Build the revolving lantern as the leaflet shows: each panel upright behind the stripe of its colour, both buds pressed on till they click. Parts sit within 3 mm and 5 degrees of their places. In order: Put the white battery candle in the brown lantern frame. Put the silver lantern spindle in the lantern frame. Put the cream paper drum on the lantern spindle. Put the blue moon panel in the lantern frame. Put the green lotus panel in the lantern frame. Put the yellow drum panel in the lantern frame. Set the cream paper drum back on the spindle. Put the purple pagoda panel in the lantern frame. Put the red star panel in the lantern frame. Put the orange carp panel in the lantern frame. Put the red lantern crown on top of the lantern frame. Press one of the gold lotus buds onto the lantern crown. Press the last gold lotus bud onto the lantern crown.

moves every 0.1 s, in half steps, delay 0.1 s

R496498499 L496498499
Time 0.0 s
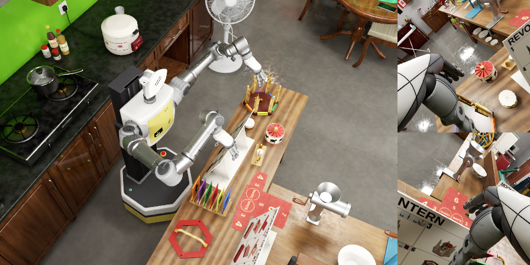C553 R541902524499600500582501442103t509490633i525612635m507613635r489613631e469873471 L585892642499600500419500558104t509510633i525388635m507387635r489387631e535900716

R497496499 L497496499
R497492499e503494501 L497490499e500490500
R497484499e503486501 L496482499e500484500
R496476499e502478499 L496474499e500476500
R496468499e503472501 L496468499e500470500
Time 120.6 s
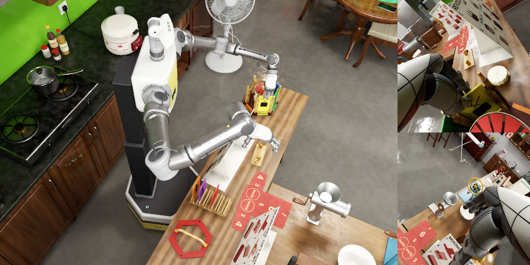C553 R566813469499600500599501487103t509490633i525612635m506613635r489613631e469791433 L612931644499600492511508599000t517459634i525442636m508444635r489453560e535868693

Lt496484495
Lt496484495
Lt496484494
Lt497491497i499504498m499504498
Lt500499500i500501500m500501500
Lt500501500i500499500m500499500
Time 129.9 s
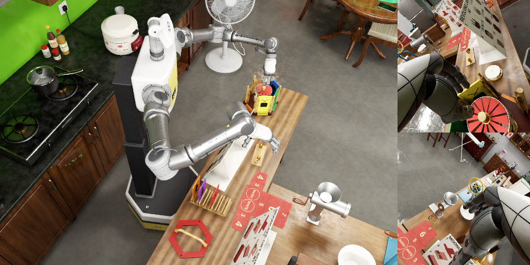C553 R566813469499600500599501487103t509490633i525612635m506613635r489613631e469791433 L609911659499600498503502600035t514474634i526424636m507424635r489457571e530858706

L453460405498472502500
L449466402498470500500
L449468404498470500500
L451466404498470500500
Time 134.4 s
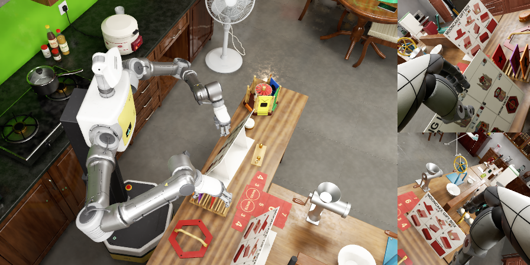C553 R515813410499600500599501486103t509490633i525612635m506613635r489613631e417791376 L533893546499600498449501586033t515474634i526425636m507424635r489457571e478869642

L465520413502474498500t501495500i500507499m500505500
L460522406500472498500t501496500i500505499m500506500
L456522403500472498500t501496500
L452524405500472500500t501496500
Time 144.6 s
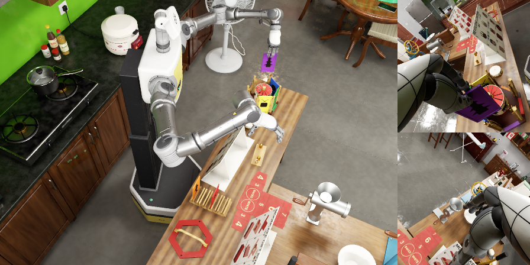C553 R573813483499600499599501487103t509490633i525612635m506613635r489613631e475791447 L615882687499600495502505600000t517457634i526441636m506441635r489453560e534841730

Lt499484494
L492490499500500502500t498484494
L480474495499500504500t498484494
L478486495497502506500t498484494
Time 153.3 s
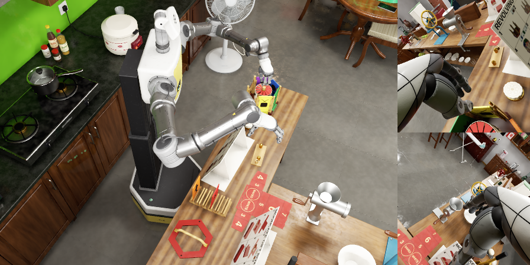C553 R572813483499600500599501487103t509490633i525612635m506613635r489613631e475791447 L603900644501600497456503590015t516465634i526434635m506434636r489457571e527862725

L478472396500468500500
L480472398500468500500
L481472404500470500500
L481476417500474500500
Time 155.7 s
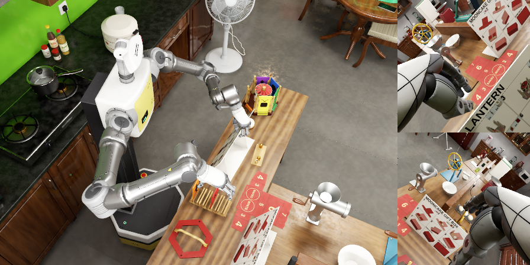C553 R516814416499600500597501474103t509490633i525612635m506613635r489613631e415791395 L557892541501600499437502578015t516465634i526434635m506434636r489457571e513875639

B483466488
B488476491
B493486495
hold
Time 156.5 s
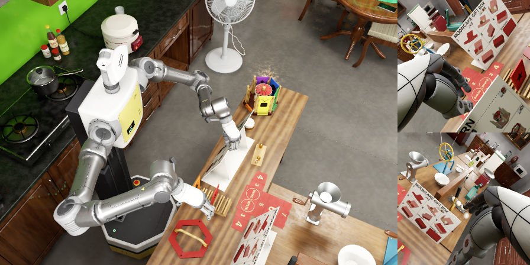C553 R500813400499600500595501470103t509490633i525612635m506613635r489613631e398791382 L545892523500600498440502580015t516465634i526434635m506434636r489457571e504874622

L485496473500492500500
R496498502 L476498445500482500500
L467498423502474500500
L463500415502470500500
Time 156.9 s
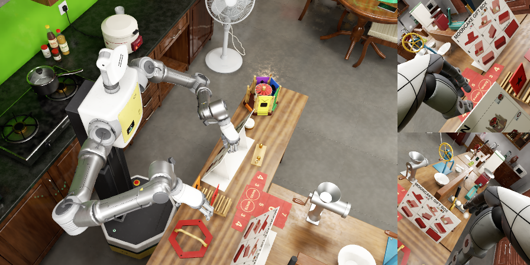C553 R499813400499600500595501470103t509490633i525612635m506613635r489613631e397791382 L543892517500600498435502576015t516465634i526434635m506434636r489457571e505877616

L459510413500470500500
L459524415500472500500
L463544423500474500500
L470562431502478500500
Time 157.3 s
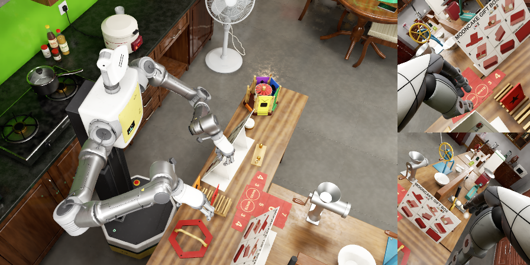C553 R499814400499600500595501470103t509490633i525612635m506613635r489613631e397791382 L535894499500600499421500561015t516465634i526434635m506434636r489457571e505883594

L474578443500480500500
L478584453500484500500e466530457
L481588461500486498500e467526467
L485584467500488498500
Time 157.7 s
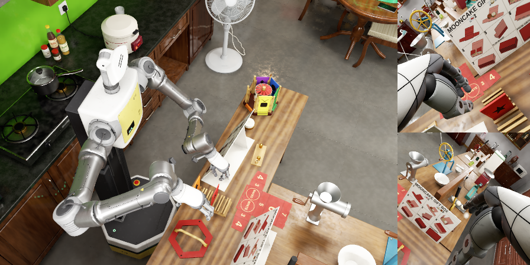C553 R499814400499600500595501470103t509490633i525612635m506613635r489613631e397791382 L530909486499600500413499549015t516465634i526434635m506434636r489457571e498889581

L487576480
L492562492498496500500
L496538500
hold
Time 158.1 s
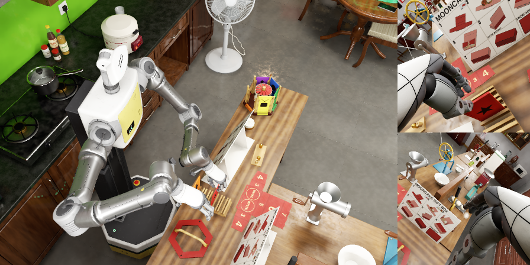C553 R499814400499600500595501470103t509490633i525612635m506613635r489613631e397791382 L528925480500600500410499543015t516465634i526434635m506434636r489457571e492894577

hold
hold
hold
hold
L500516504
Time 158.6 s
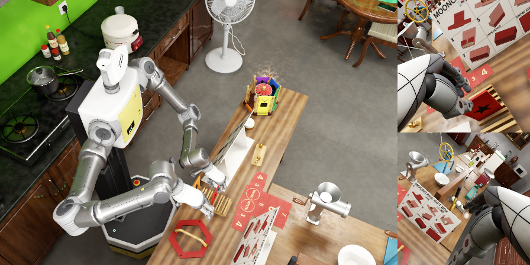C553 R499814400499600500595501470103t509490633i525612635m506613635r489613631e397791382 L528927480500600500410500543015t516465634i526434635m506434636r489457571e491895577

L500534504
L500540504
L498532502e498502500
L498518502
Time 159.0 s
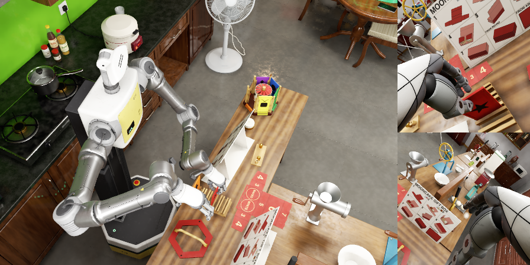C553 R499814400499600500595501470103t509490633i525612635m506613635r489613631e397791382 L528933480499600500410500543015t516465634i526434635m506434636r489457571e490896578

hold
L498498504
hold
hold
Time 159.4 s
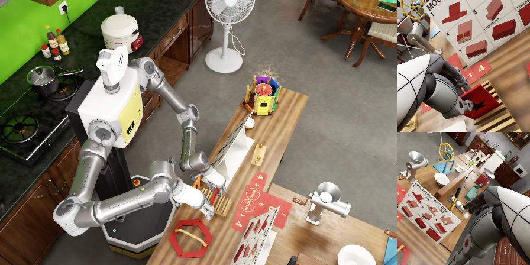C553 R499814400499600500595501470103t509490633i525612635m506613635r489613631e397791382 L528935480500600500410500543015t516465634i526434635m506434636r489457571e490896579

hold
Lt501496500i500503500m500504500
Lt501495500i500504500m500505500
Lt501495500i500504500m500506500
Lt501496500i500504500m500506500
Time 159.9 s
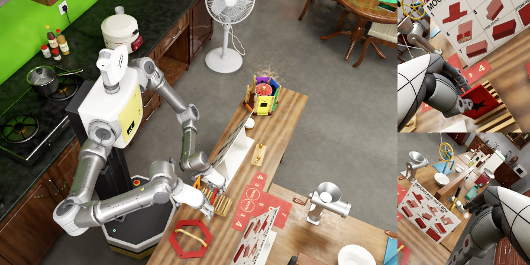C553 R499814400499600500595501470103t509490633i525612635m506613635r489613631e397791382 L528935480500600500410500543009t516462634i526437635m506438636r489457571e490896579

Lt501496500i500504500m500506499
Lt500501500i500505500m500501499
L498486502i500505500
L500462502t501494498i499501499m500503498
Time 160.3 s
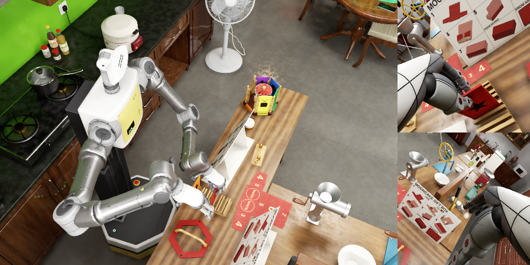C553 R499814400499600500595501470103t509490633i525612635m506613635r489613631e397791382 L528935480500600500410500543003t517460635i526441636m507442636r489457571e490896579

L500432502t502485496i499502498m500507498r500500498
L498408502t502480493i498505497m500509496r500500497
L498392502t502481493i498507497m499509496r500500497e533470477
L500384502t502483494i498508497r500500497e543460474
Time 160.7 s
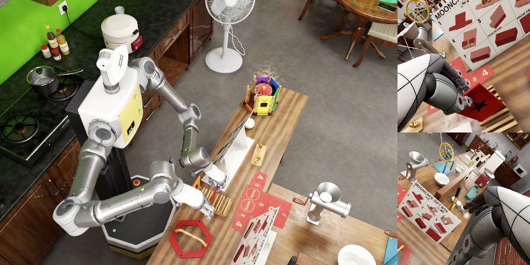C553 R499814400499600500595501470103t509490633i525612635m506613635r489613631e397791382 L528923480500600499410500543000t517458634i526441635m507443636r489456569e492894577

L504382506502502500500t502483494i498509497r500500497e563440482
L508384510502504500500t502483494r500500497e564436488
L525390519500510500500t501483494r500499497e558440498
L547404528500520500500t501483494r500499497
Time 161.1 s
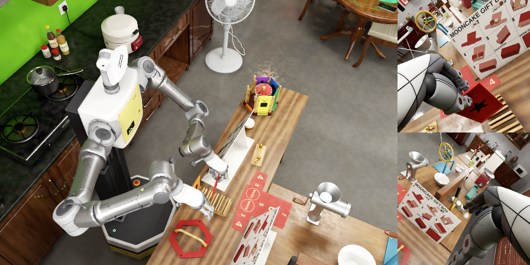C553 R499814400499600500595501470103t509490633i525612635m506613635r489613631e397791382 L529899481500600500410500544000t517458634i525441635m506443635r489456565e503884574

L569420540500530500500t501483494i499508497r500499497
L586438549498534498500t501483494r500499497
L592454555498536498500t501483494
L594460557498538498500t501483494r500499499
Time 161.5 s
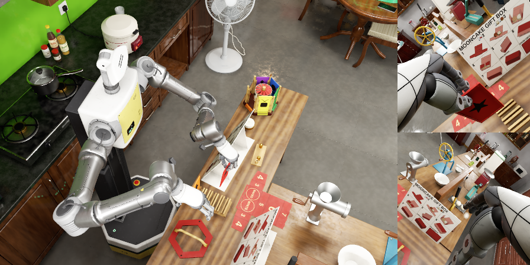C553 R499814400499600500595501470103t509490633i525612635m506613635r489613631e397791382 L542883488501600499420501560000t517458634i526441635m506443635r489455562e513873582

L594460555496540498500t501483494r500499499
L594458553496538498500t501483494
L594458555496538498500t501483494
L596458555496538498500t501483494m500509495
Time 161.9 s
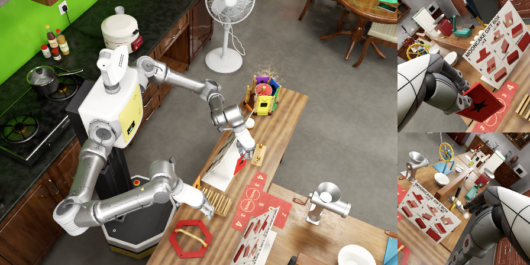C553 R499814400499600500595501470103t509490633i525612635m506613635r489613631e397791382 L562875498501600498440502580000t517458634i526441635m506443635r489454560e519863595

L590462553496536498500t501483494
L582464549498532498500t501483494
L559472538498524498500t501483494
L527486521498512500500t501483494
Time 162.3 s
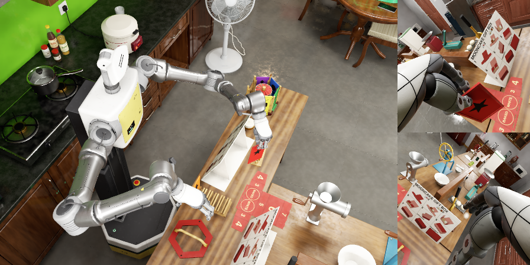C553 R499814400499600500595501470103t509490633i525612635m506613635r489613631e397791382 L581867508501600496463504593000t517458634i526442635m508443635r489454560e524850601

L504496508t501483494
Lt501483494
Lt501483494
Lt501483494 B501501503
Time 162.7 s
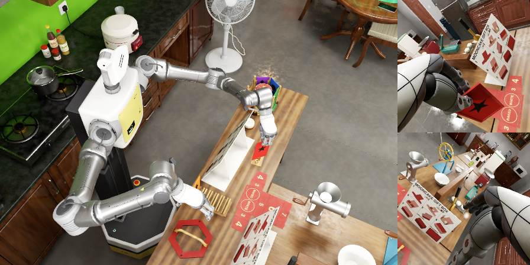C553 R499814400499600500595501470103t509490633i525612635m506613635r489613631e397791382 L584866511501600495468505595000t517458634i526442635m508443635r489454560e525848601

Lt501483494 B504504511
Lt501483494 B509510524
Lt501483494 B514515537
Lt501483494 B518520550
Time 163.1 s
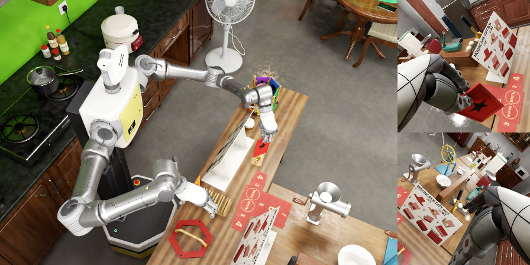C553 R504814403500600500596500473103t509490633i525612635m506613635r489613631e404791383 L586865517502600496465505593000t517458634i526442635m508443635r489454560e525848606

Lt501483494 B522525560
Lt501483494m498510495 B525529568
Lt501483494 B526531574
Lt501483494 B527532579
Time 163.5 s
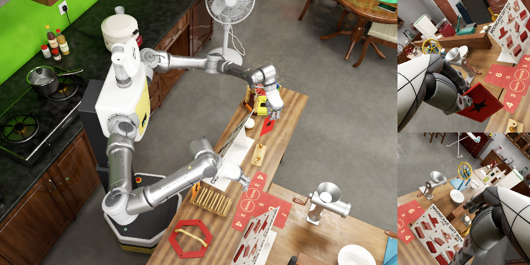C553 R538814431499600500599501490103t509490633i525612635m506613635r489613631e441791394 L599866557502600496450505586000t517458634i526442635m507443635r489454560e523848634

Lt501483494m499509495 B528533580
Lt501483494 B528533580
Lt501483494 B526532576
Lt501483494 B525529571
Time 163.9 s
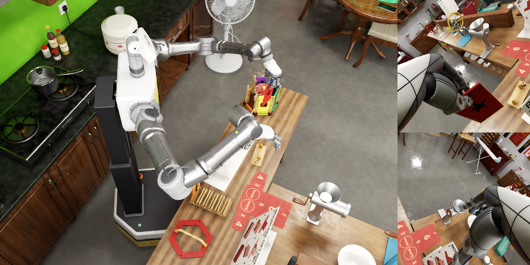C553 R572814476499600499599501512103t509490633i525612635m506613635r489613631e486791417 L604866612503600496431505573000t517458634i526441635m506443635r489454560e512848670

Lt501483494 B523526563
Lt501483494 B519522554
Lt501483494 B515517543
Lt501484494 B511512530
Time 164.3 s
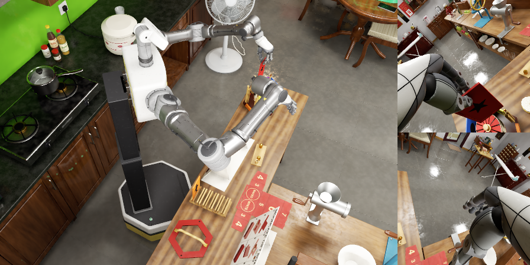C553 R593814519499600499595501531103t509490633i525612635m506613635r489613631e519791444 L599866658504600496419505559000t517458634i526441635m506443635r489454560e498848697

Lt501484494 B506506516
Lt501484494
Lt501484494
Lt501484494
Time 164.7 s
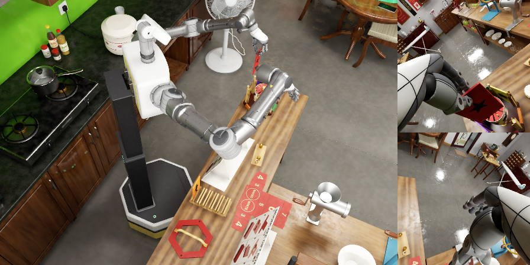C553 R597813532499600499593501536103t509490633i525612635m506613635r489613631e528791453 L595866672504600496416505554000t517458634i526442635m506443635r489454560e492848705

Lt501484494
Lt501484494
Lt501484494
Lt501484494
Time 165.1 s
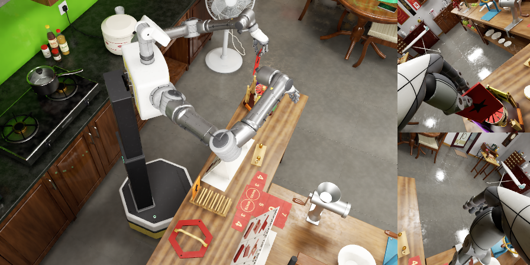C553 R597814531499600499593501536103t509490633i525612635m506613635r489613631e528791453 L595866670504600497416505554000t517458634i526442635m506443635r489454560e493848705

Lt500484494
Lt500484494
Lt500484494
L496502502t500484494
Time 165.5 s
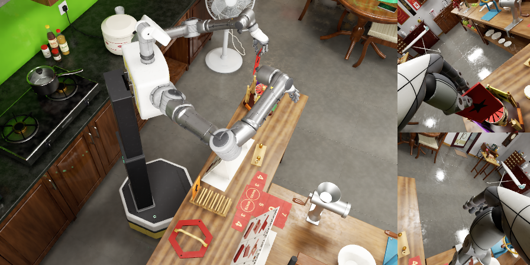C553 R597813531500600499593501536103t509490633i525612635m506613635r489613631e528791453 L595866671504600497416505554000t517458634i526442635m506444635r489454560e493848705

L496522512501502498500t500484494
L493546520500506497500t500484494
L492568524500506497500t500484494
L492576524500506497500t500484494
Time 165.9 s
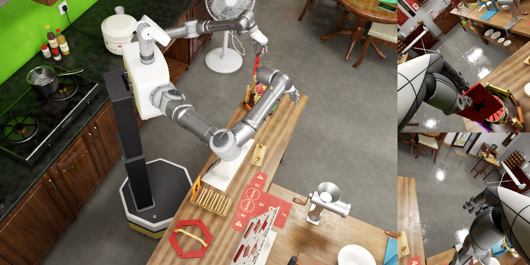C553 R597814531499600499593501536103t509490633i525612635m506613635r489613631e528791453 L595870672505600497417505556000t517458634i526442635m506444635r489454560e491850705

L494574515500504497500t500484494
L494566508t500484494
L493554502501500498500t500484494
L494542501t500484494
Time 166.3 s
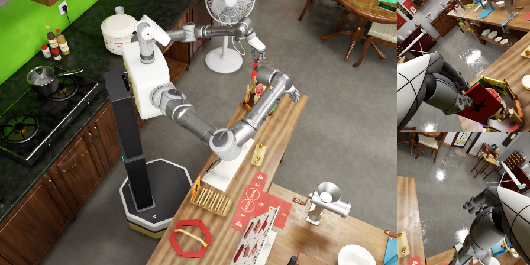C553 R597813531500600499593501536103t509490633i525612635m506613635r489613631e528791453 L594886676506600497419507558000t517458634i526442635m506444635r489454560e487857704

L497520500t500484494
L497508500t500484494
Lt500484494
Lt500484494
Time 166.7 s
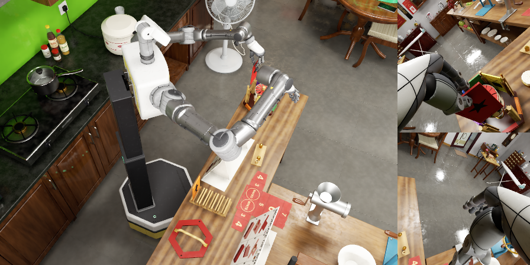C553 R597814531499600499593501536103t509490633i525612635m506613635r489613631e528791453 L594892676506600497419507558000t517458634i526442635m506444635r489454560e486860704

Lt500484494
Lt500484494
L495496504t500484494
Lt499484494
Lt499484494
Lt499484494
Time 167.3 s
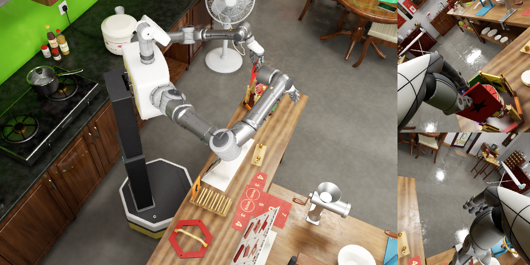C553 R597814531499600499593501536103t509490633i525612635m506613635r489613631e528791453 L594891676506600497419507558000t517458634i526442635m506444635r489454560e486860704

Lt499484495
Lt499484495
L497500500t499484494
L497504500500502500500t499484494
L497508500t499484494
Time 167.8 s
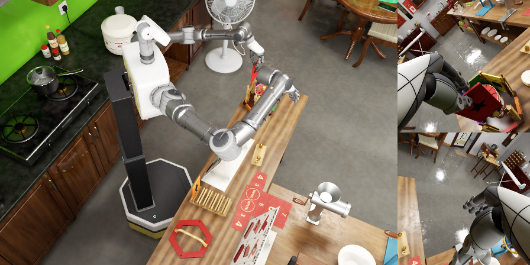C553 R597814531499600499593501536103t509490633i525612635m506613635r489613631e528791453 L594892676506600497419507558000t517458634i526442635m506444635r489454560e486860704

L497508500t499484494
L497510500t499484494
L496510502t499484494
L494510501t499484494m500509495
